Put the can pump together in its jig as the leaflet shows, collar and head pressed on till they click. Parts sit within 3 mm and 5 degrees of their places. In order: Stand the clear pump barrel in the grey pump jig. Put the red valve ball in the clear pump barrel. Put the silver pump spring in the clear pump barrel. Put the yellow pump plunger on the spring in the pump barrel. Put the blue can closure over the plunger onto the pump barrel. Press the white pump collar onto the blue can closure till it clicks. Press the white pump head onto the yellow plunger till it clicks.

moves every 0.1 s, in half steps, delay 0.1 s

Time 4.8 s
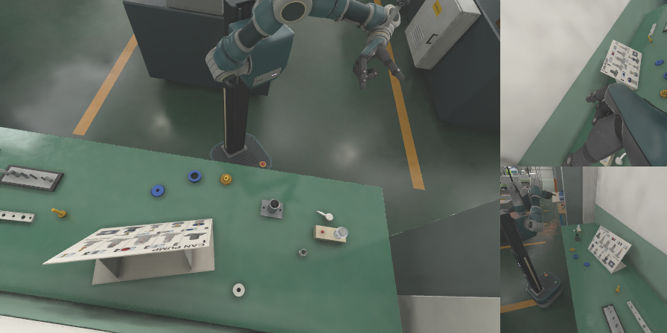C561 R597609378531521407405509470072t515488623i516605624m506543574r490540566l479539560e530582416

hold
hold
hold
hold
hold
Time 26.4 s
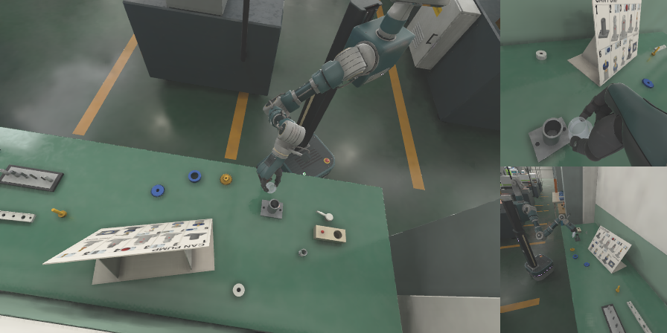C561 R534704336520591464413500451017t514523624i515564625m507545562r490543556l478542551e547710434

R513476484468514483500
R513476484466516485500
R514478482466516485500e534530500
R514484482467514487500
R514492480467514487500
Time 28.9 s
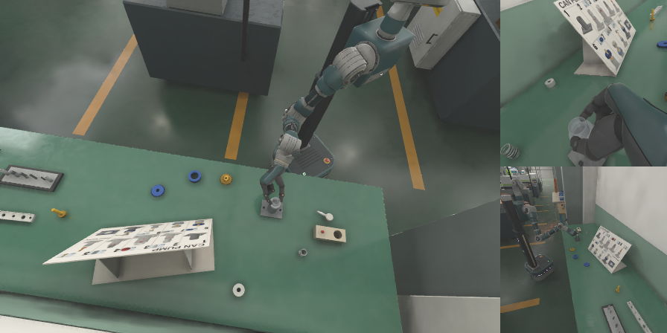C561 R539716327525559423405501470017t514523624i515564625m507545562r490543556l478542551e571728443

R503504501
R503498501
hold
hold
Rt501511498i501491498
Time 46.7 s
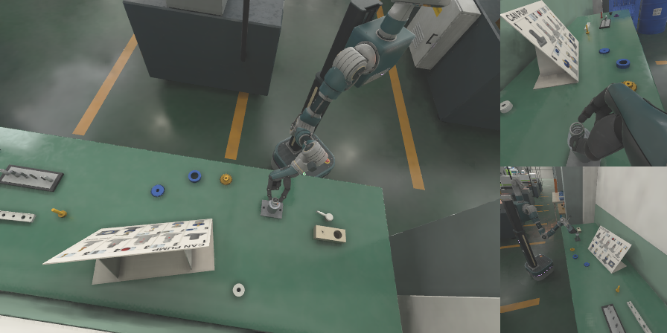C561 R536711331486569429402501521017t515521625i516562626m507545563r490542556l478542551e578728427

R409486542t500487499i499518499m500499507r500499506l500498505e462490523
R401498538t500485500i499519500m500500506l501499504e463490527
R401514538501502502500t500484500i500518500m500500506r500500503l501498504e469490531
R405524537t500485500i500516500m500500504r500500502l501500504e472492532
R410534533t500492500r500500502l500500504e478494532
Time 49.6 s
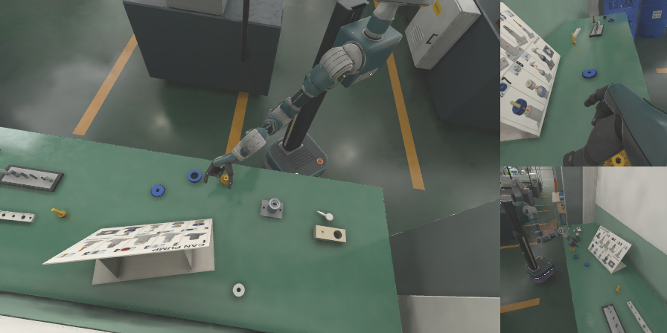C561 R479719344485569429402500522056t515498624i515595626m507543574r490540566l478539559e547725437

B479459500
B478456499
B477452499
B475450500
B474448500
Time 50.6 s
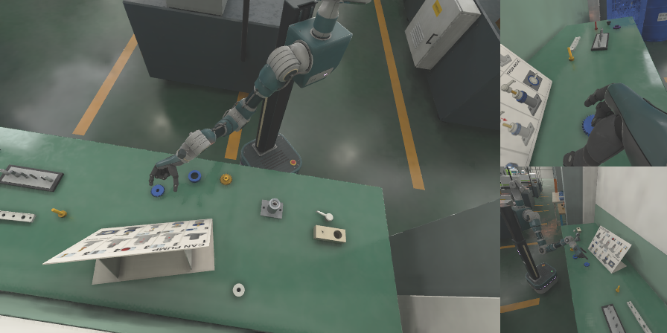C561 R424719339484569429402500522056t515498624i515595626m507543574r490540566l478539559e491725431

B471443500
B472443500
B472444500
B473445499
B473447499
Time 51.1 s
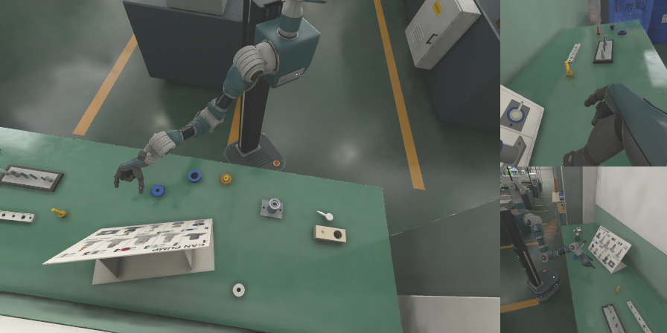C561 R393719335484569430402500522056t515498624i515595626m507543574r490540566l478539559e460725428

B474448500
B475450500
B476452500
B478455500
B479458500
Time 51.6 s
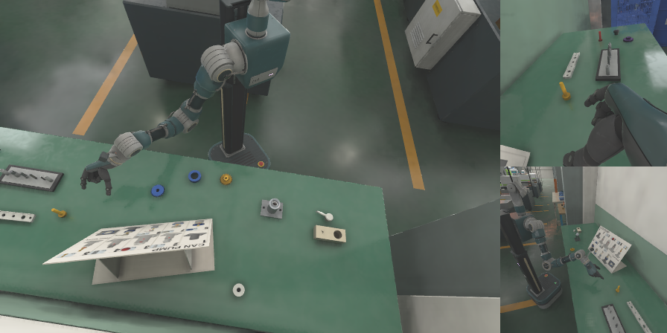C561 R362719333484569429402500522056t515498624i515595626m507543574r490540566l478539559e432725426

B481462500
B482465500
B484469500
B486472500
B489476500
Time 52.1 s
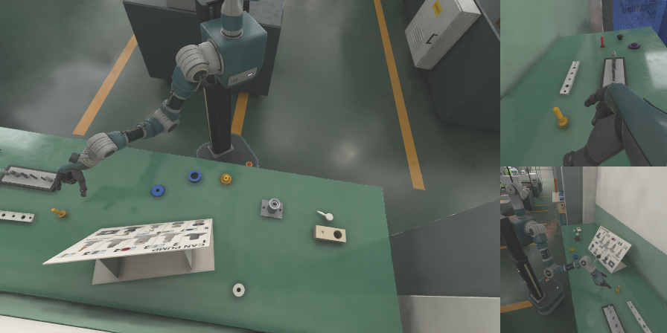C561 R345719331484569429402500522056t515498624i515595626m507543574r490540566l478539559e413725424

B491480500
B493485500
B494489500
B496494500
hold
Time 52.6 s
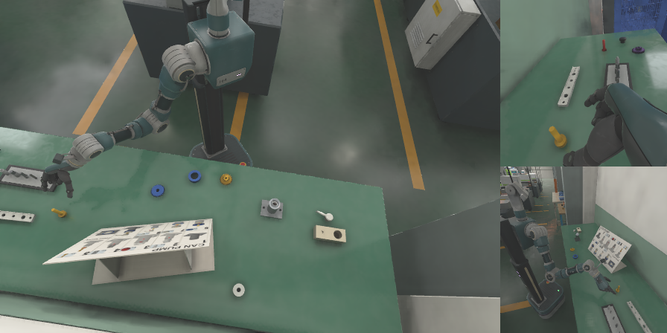C561 R336719330484569429402500522056t515498624i515595626m507543574r490540566l478539559e405725423

hold
hold
hold
hold
hold
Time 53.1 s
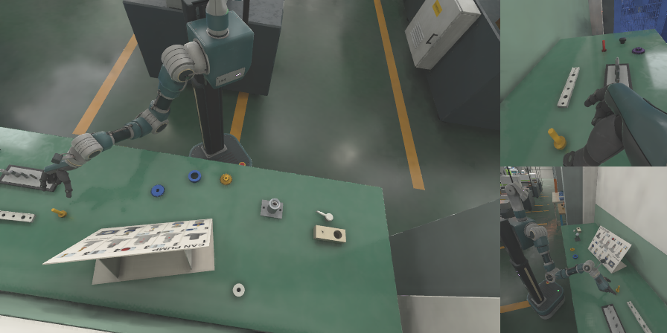C561 R335719330484569430402500522056t515498624i515595626m507543575r490540566l478539559e405725423

hold
R505508481t500505500i500496500
R506518459t500510500i500491500
R504528445t500512500i500489500
R502530445t500512500i500489500
R502530456t500511500i500489500
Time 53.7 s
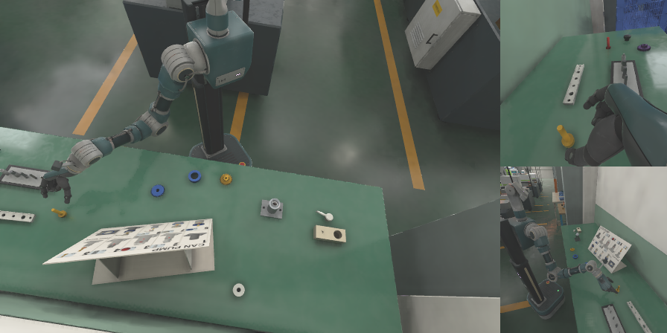C561 R336723322484569430402500522041t515508624i515586626m507543575r490540566l478539559e406725416

R499526468t500510500i500489500
R499518481t500509500i500488500
R498510490t500509500i500487500
Rt500509500i500487500
Rt500510500i501487500
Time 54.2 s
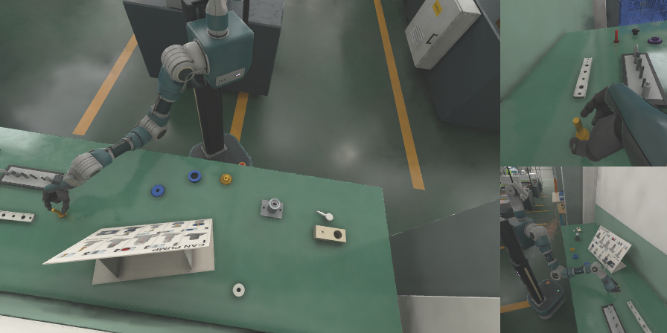C561 R335728315484569430402500522018t515523625i515568626m507543574r490540566l478539559e407724412

Rt500511500i501493500
Rt500501499i500496499
Rt500505499i501493498m500500498r500500499l501500499
Rt500504500i500499500m499500500r500500501l501500500
Rt500503500
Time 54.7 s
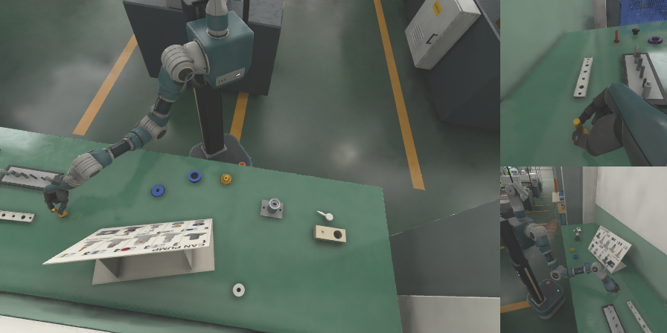C561 R335728315484569430402500522003t515531624i516556625m507543574r490540565l479539559e407724413

Ri500498499r499500500
Rt500502499i501493498m500500497r500500497l500500498
hold
Rt500506498i501493498r500500497l500500497
Rm500500497r500500497l500500498
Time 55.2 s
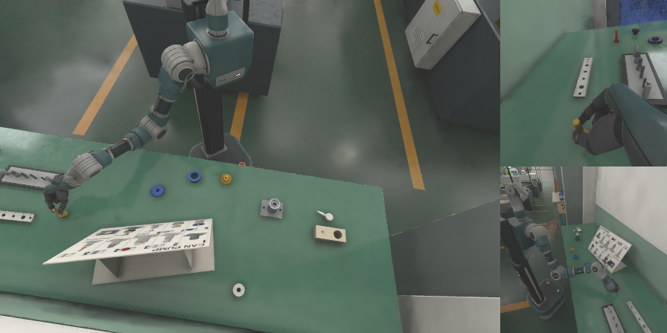C561 R335728315484569430402500522003t515532624i516555625m506543572r490540563l479539558e407724413

Rt501507498m500500497r500500497l500500498
Rm500500497l500501498
R503496501499498503500
R504482505499494503500t501506499m500501498r500501499l500501498e485494510
R508464514500488500500
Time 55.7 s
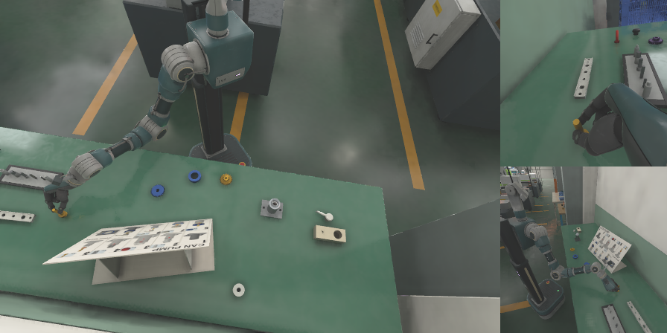C561 R336727315485569429402500521002t515532624i516555625m506544568r490540560l479540554e406724414

R516442535500480500500
R527434554500472500500
R538432571500466500500
R543436578500464500500m500500499r499501499e472488588
R545442583500462500500
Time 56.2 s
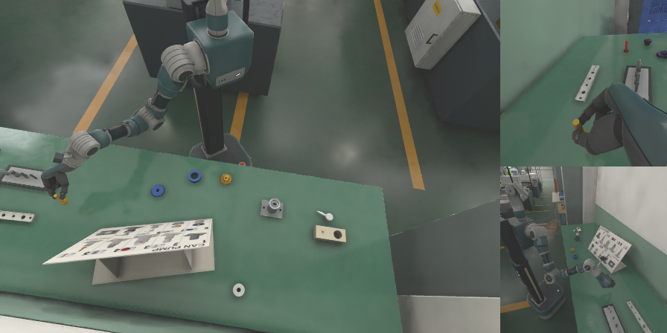C561 R343712328501569427400499498003t515532625i516555625m506545567r490541559l478541553e401723429

R546446585500462500500
R548452586500462500500
R548460586499464498500
R548474586499464498500
R547484583500466500500
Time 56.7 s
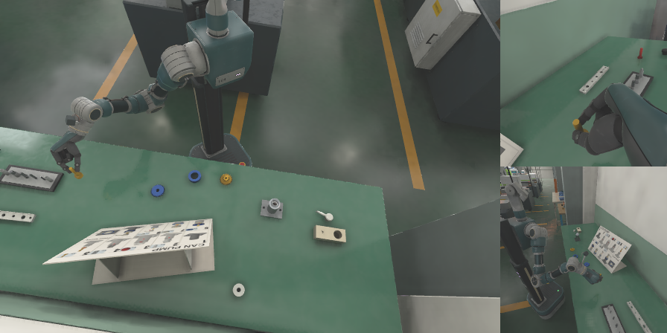C561 R357701352525569432407499464003t515532625i516555625m506545566r490542559l478541553e399719451

R539496568500472500500
R527506547500480500500
R516508524
R507504508
hold
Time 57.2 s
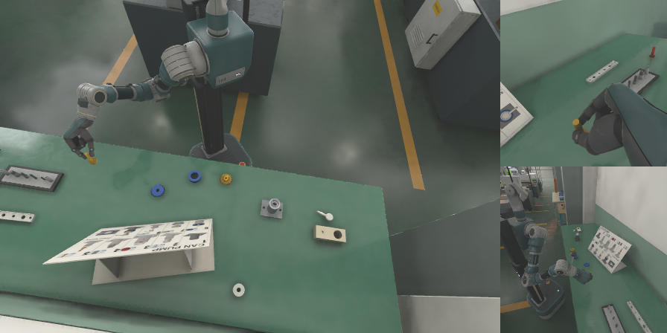C561 R361702361533569435411499454003t515532625i516555625m506545566r490542559l478541553e404717462

hold
B501501500
B504504500
B508509500
B514515500
B519520500
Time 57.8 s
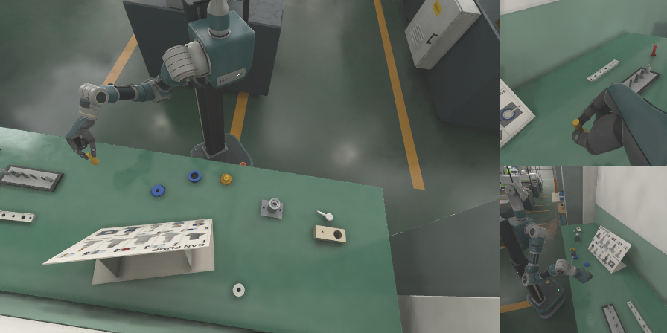C561 R365702360533569435411499454003t515532625i516555625m506545566r490542559l478541553e408717461

B523525500
B527530500
B531534500
B535538500
B538541500
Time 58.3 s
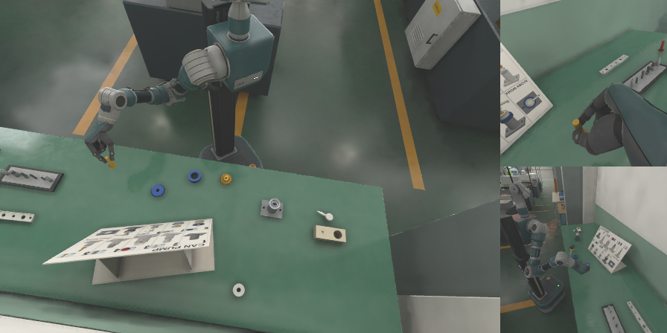C561 R386702356533569435411499454003t515532625i516555625m506545566r490542559l478541553e428717457

B542545500
Ri501495499 B545548500
B547551501
B549554501
B551556500
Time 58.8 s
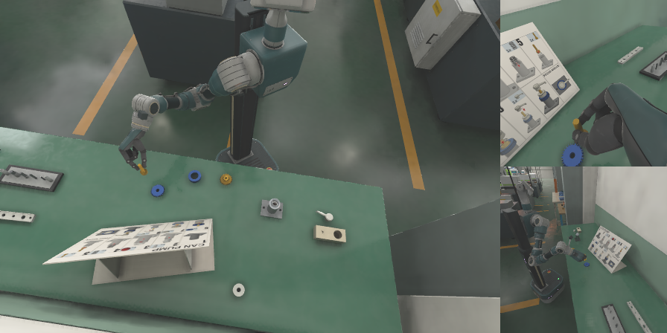C561 R418702350533569436411499454002t515533625i516556626m506545566r490542559l478541553e460717451

Rt500504499i500496499 B553557500
Rm500499501r500500501l501500501 B554558500
B554559500
Rt501503499i501497499m500499502r500499502l500499502 B554559500
Rt501502499m500500502 B554558500
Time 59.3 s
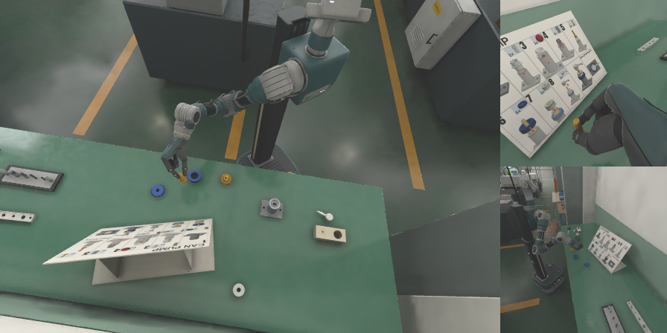C561 R457702343533569435411499454002t515532624i516556626m506544567r490542560l479540554e499717445

Ri501498499m500500503r500499502l500499502 B554557501
Ri500497499 B552556500
Rt500505499i500496498m500500501 B550555500
Rm500500499r500500499l501501500 B548553500
Rt501505499l501501499 B547550500
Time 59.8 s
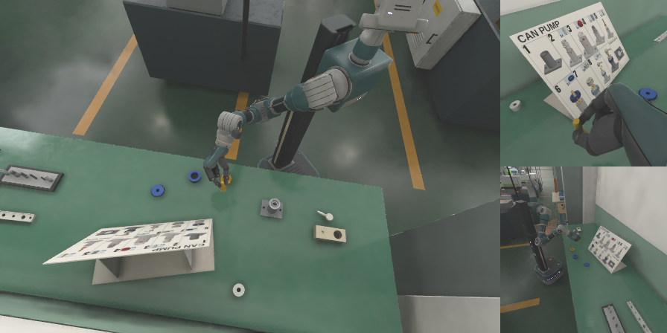C561 R494702336533569436411499454002t515532624i516556625m506544570r490541562l478539556e536717438

Rr500501499 B544547500
B541544500
B537540501
B533536500
B529532500
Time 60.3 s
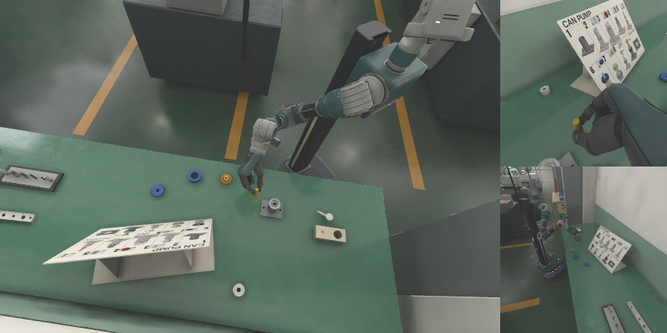C561 R523702331533569436411499454002t515532624i516556625m506544569r490541561l479540555e565717432

B525527500
B521522500
B516517500
B511513500
B507508500
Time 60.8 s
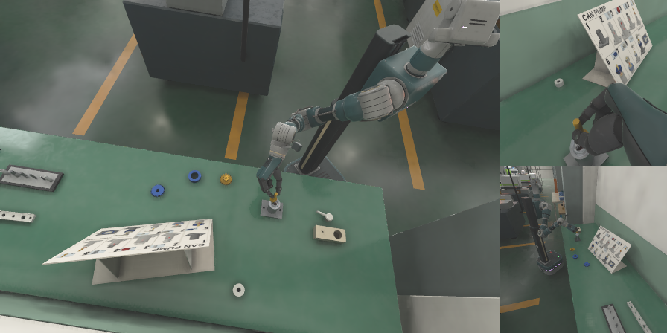C561 R538702328533569436411499454002t515532624i516556625m506544569r490541561l479540555e579717430

hold
hold
hold
hold
hold
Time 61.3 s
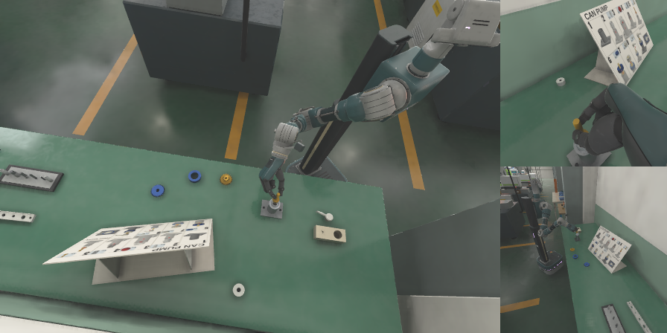C561 R538702328533569436411499454002t515532624i516556625m506544569r490541561l479540555e580717430

hold
hold
R504502494502500499500
R504504488
R505504490502500499500
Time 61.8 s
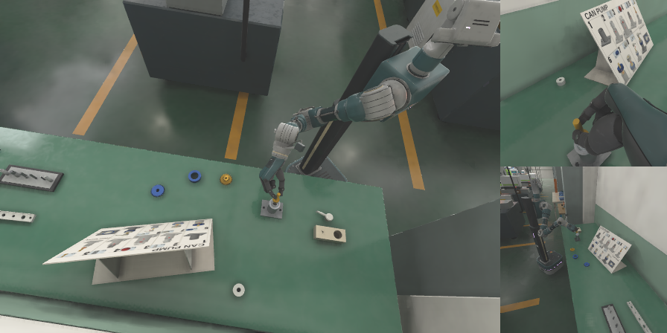C561 R539703327533569436411500454002t515532624i516556625m506544569r490541561l479540555e580717429

R502506495
R502510499
R502512499
R503518501
R503520501
